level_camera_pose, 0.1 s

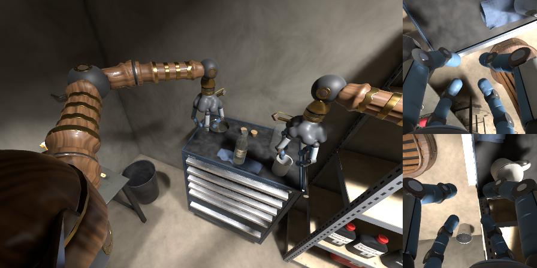R 368 490 440, 0 100 0, 98 0 22, 64, tips 0 -42 179, 42 0 179, 0 42 179, -42 0 179. L 29 508 660, 0 100 1, 100 0 -5, 48, tips 0 34 179, 33 0 179, 0 -33 179, -34 0 179. Camera 1698, 0 65 76, 100 0 0
R592623360500600500598500522064t500500500i500500500m500500500r500500500 L507627415500600501600500495048t500500500i500500500m500500500r500500500

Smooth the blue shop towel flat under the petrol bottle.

Rm499500501 L505625415500600500600500492048t500500499r501500499
